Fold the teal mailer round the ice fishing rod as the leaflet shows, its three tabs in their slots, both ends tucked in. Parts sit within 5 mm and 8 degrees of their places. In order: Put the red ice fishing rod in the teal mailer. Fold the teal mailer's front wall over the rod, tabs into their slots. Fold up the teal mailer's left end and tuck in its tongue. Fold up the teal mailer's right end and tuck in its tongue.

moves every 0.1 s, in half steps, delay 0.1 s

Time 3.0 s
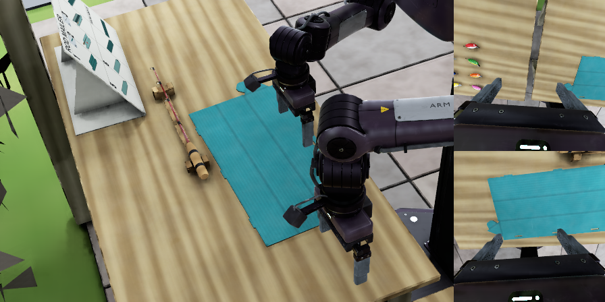C544 R508770533500600500463500593110e559744602 L521751432500600500463500593110e592669425

E419499
E393499
E383499
E393499
E419499
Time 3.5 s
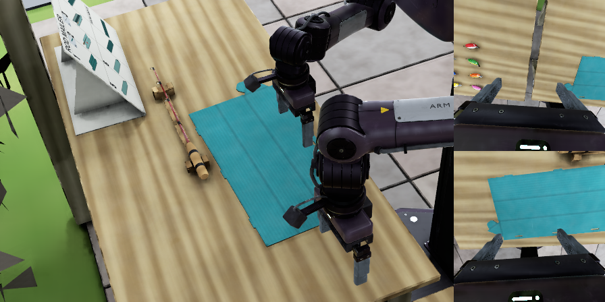C544 R508770532500600500463500593110e559744602 L521751432500600500463500593110e592669425

hold
hold
hold
hold
hold
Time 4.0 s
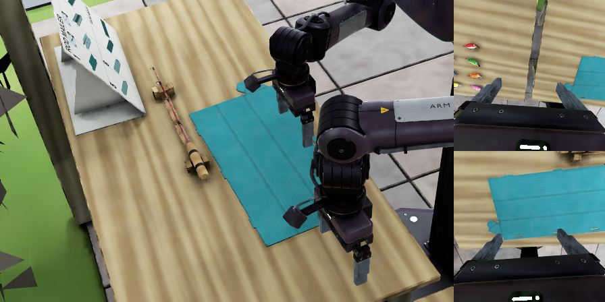C544 R508770532500600500463500593110e559744602 L521751432500600500463500593110e592669425

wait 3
R498498498500498502500
R491496487497492508500
R481494474494486513500
R474492463494480519500
R469488450493472525500
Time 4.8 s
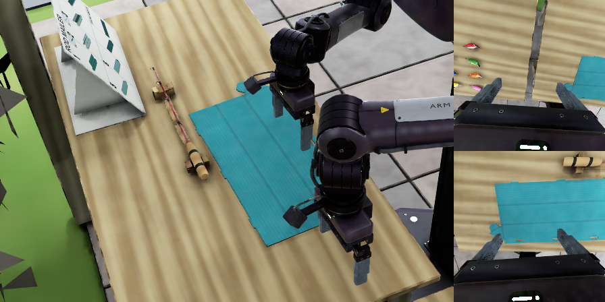C544 R505769528493600497456499590110e557744602 L521751432500600500463500593110e592669425

R465484438493466529500
R463482430490460533500
R464480422490454537500
R467480414492448539500
R472480410493442542500
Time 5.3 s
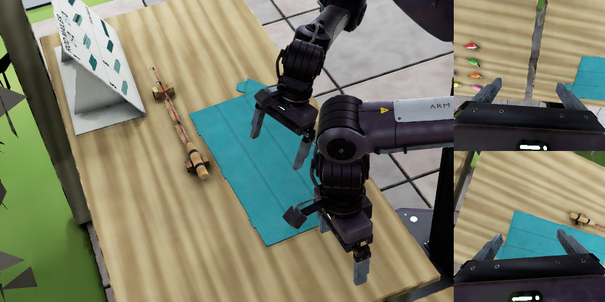C544 R495765508466593483428487568110e542742600 L521751432500600500463500593110e592669425

R479486413495438542500
R485494420498434540500
R488506430502432538500e419454501
R488520446508432537500e417446501
R484534466512432534500e421440503
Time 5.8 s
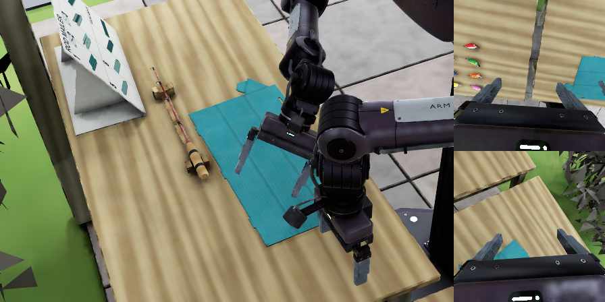C544 R490764486452577457412455518110e521732600 L521751432500600500463500593110e592669425

R477544487517434526500e425434506
R469546507518440520500e431426504
R464540518517450512500e437422503
R463528524512462501500e442420500
R460518534509472491500e450420499
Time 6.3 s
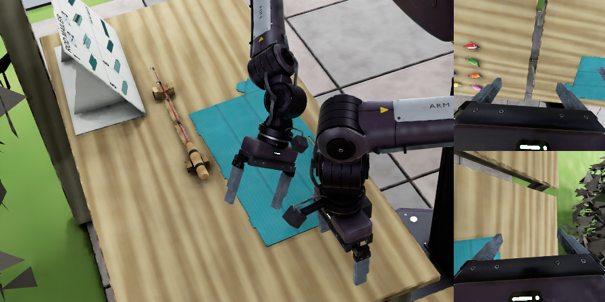C544 R482776484465576445428441465110e501713601 L521751432500600500463500593110e593669425

R452514551512480485500e458418501
R441512582520488482500e463416506
R429512615530498481500e470418513
R422504642536506482500e476420513
R424492657538512480500e484430518
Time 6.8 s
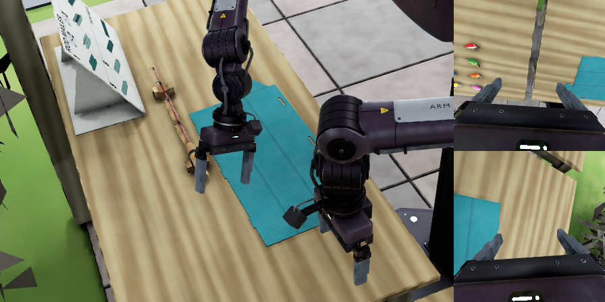C544 R465780506483589458425460447110e489691604 L521751432500600500463500593110e593669425

R432480660538518480500e490436519
R443470651534524482500e493440513
R455462634530526485500e497446512
R465460615524524487500e499456510
R477462596519522488500e499468508
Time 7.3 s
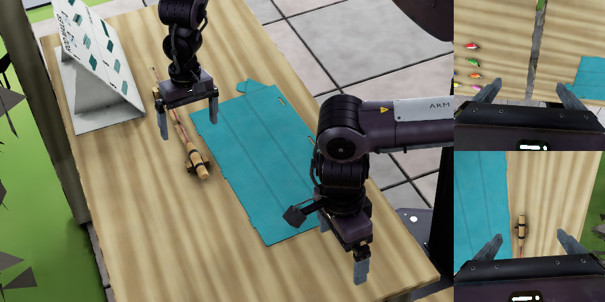C544 R449773545494599489411489455110e487673611 L521751432500600500463500593110e593669425

R486466577515520490500e500474504
R492474555511514493500e500480500
R496484534506508497500
R500494516502504498500
hold
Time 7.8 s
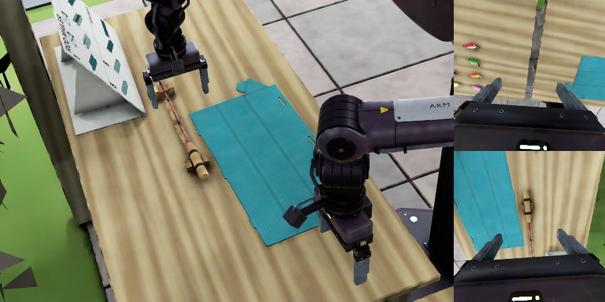C544 R445766560500600500406499467110e487666615 L521751432500600500463500593110e593669425

hold
R502498502
R502498502
R504496504
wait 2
R502500502500500500486 L503500506500502500492
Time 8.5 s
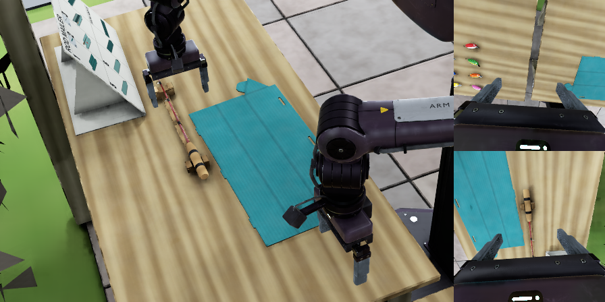C544 R445766561500600500405500468110e487665615 L521751432500600500463500593110e593669425

L505506527502516504500e502494498
R504500502500500500473e499504492 L507512549503530510485e512488499
R504498500e499504488 L510514559505536513500e519494496
R504498502500500500476 L514514560505536511487e517502496
L512516560505536511500
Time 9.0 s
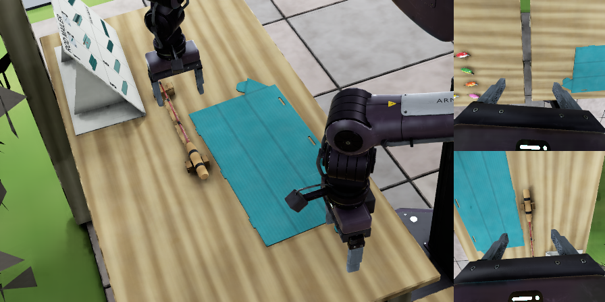C544 R445766561500600500405500468083e487666615 L522754441494600503481496598095e596668424

R502498500502500500486 L510514557505536511493
L512512560505536511500
L512510560507536511492
L514512560505536511500
L514512560505536513493
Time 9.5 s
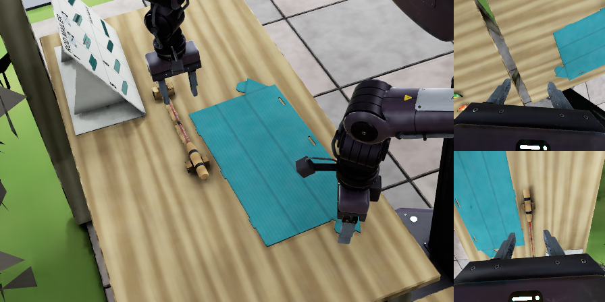C544 R445766561500600501405500468055e487666614 L525758456487599511516491598072e601670424

L516512560505536513500
L514510560505536511493
L514512560505536511500
L514512560505536511492
L516512560505536511500
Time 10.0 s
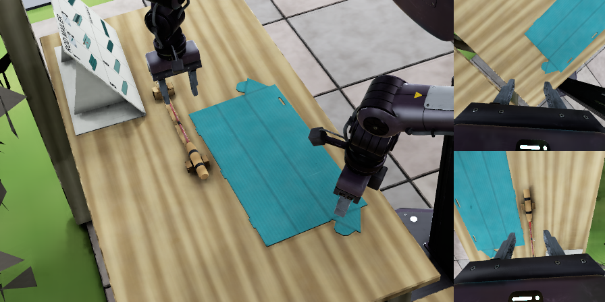C544 R445766561500600501405500468055e487665614 L528761473482596520550491586058e602672424

L513510562507536513493e488502501
L514512560507536513500
L514514558505536511492
L514514558505536511500
L514512560505536511493
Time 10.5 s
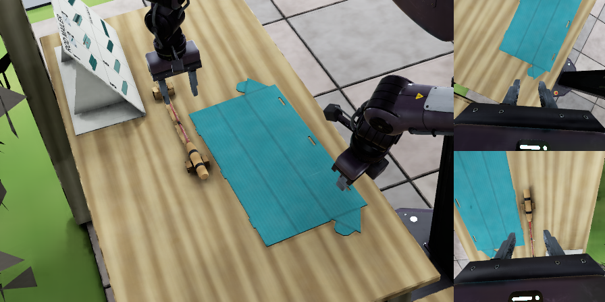C544 R445766561500600501405500468055e487666614 L531765489481593531577494564035e600674424

L514512560505536511500
L516512556505534511500
L510506533503520508500
L505500511
L502498500500502500500
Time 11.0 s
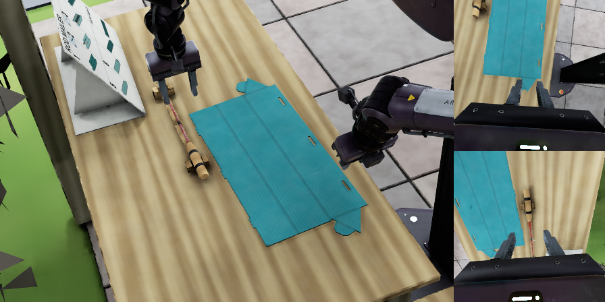C544 R445766561500600501405500468055e487666614 L534769502483590541592500538028e594677425

L502498500
hold
hold
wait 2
L504498502
hold
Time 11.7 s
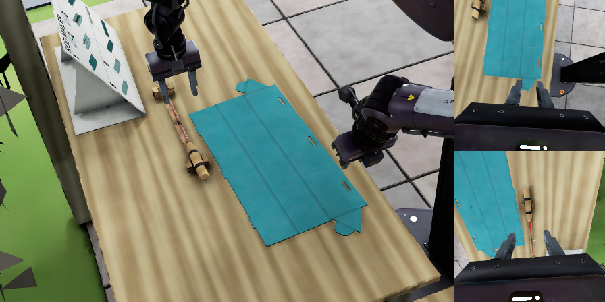C544 R445766561500600501405500468055e487666614 L534768502484590541593500537028e594677425

hold
hold
R502502502 L502502500
R502512502e499514492 L502512500e494510501
R504526500e499530492 L502526502e494524499
R504538500e499542494 L502538502e494538501
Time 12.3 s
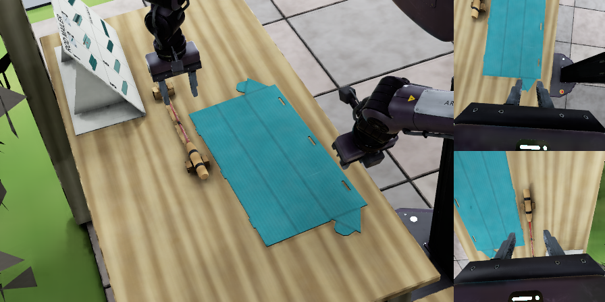C544 R445767561500600501405500468055e487667614 L534770503484590541593500538028e594678425

R502546500e499544492 L502546500e494542501
R500544502e499544492 L502546500e494544501
R502542500e499546494 L502544502e496546502
R502536500e499542494 L502536502e496540500
R504538502e499542494 L502538500e496540500
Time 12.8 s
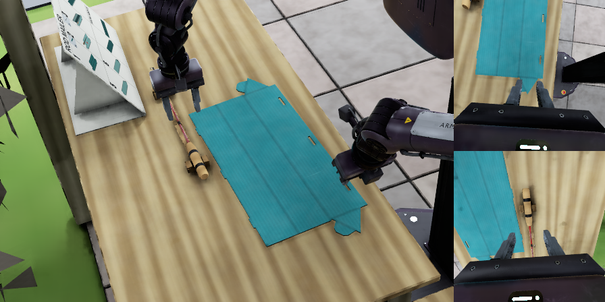C544 R445779561500600501405500468055e487678614 L534782503484590541593500538028e594689425

R502542502e499546494 L502542500e496544500
R502542502e499548494 L502544500e496546500
R502542500e499548494 L502544502e498546500
R502540500e499544494 L502540502e496542502
R502534502e499538494 L502534500e496534500
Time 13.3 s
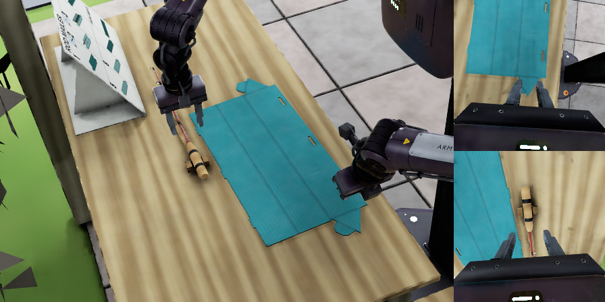C544 R445791561500600501405500468055e487690614 L534794503484590541593500538028e594701425

R502530502e499536494 L502530500e498536500
R502522500e500532496 L502522502e500534500
R502510500 L502510502
hold
hold
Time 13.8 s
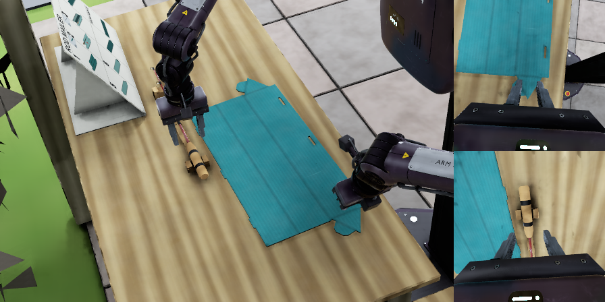C544 R445798561500600501405500468055e487698614 L534801503484590541593500538028e594709425

hold
hold
R502524502498500500495
R504548502498500500491
R504558502
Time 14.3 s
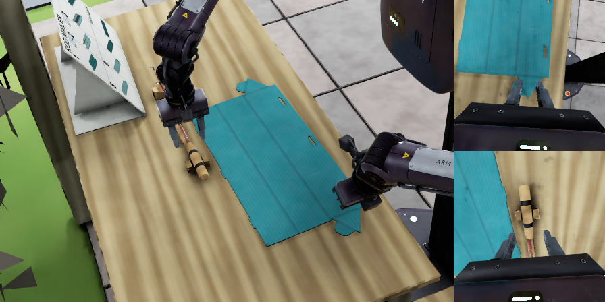C544 R445802561500600500405500468055e487699614 L535801503484590541593500538028e594709425

R502550502500498500500
R504530502
hold
hold
R502498502498500500471
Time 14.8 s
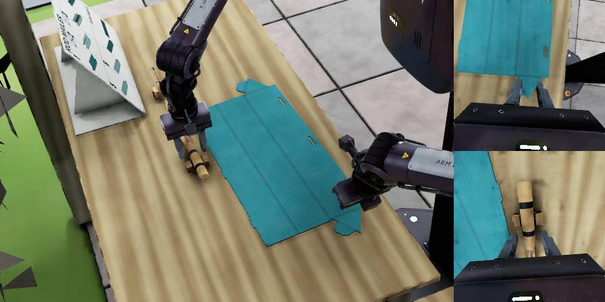C544 R446811561501600500406501467046e487705611 L534801503484590541593500538028e594709425

hold
L500500500
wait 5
R502500500
hold
hold
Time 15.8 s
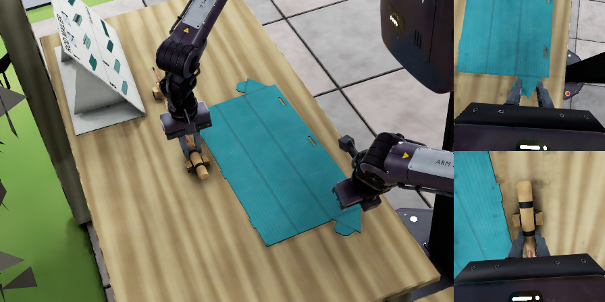C544 R446811561501600499406501467021e487705612 L534801503484590541593500538028e594709425

R502470500
R506442499
R521438494
R544454487
R569476475502498500500e501482508
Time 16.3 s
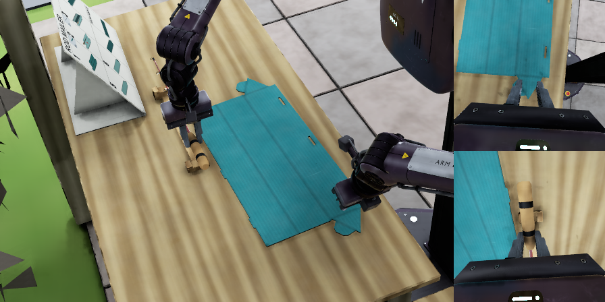C544 R449801560501600499406500467021e487700615 L534801503484590541593500538028e594709425

R592494466e500492500
R603504461500498500500e498502498
R605504459
R607504461500498498500
R609504464500496498500
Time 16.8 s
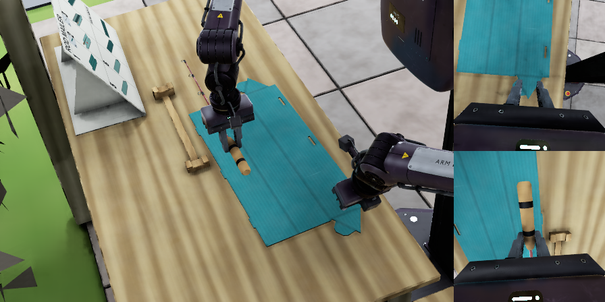C544 R474800550500600500406500466021e487699616 L534801503484590541593500537028e594708425

R607502461
R607504461500498500500e495512455
R605506461500498500500e496512445
R603508463e499516439
R596514466500498500500e501520438
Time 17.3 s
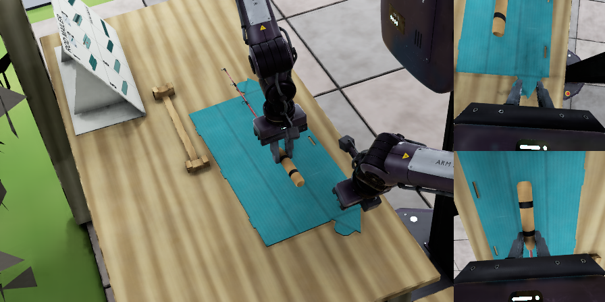C544 R503801539500600500407500463021e486702606 L534801503484590541593500538028e594709425

R588524469
R573536474498498498500
R559544478
R533530490
hold
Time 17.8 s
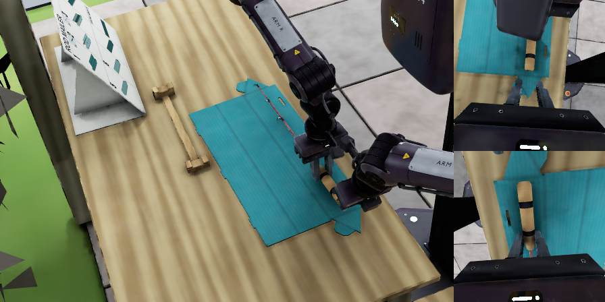C544 R523810531501600500407501462021e488710590 L534801502484590541593500538028e594709425

R500498502
hold
hold
hold
R502508504
R499516506500502502500
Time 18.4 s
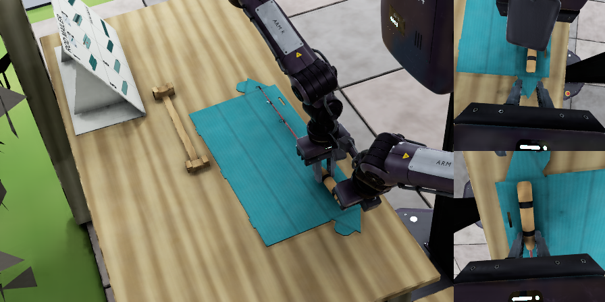C544 R523810531501600499407501462021e488712589 L534801502484590541593500538028e594709425

R499514506
R502508502
hold
hold
hold
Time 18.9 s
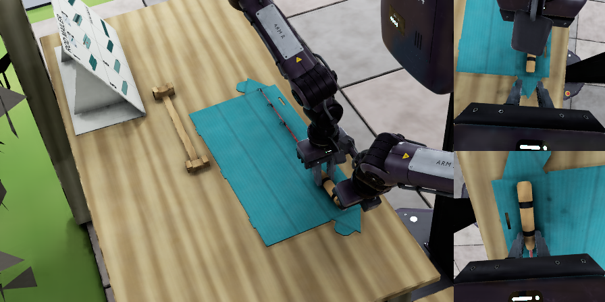C544 R523813532500600500407500463021e489713589 L534801502484590541593500538028e594709425

hold
hold
R500500504
hold
hold
hold
R502498502500500500517
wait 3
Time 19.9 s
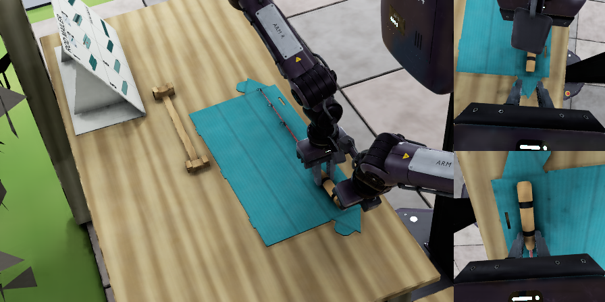C544 R523814532500600499407500463021e489713590 L534801502484590541593500538028e594709425

hold
hold
hold
hold
R498484502 L502510504
R496454498 L499532508500498500500
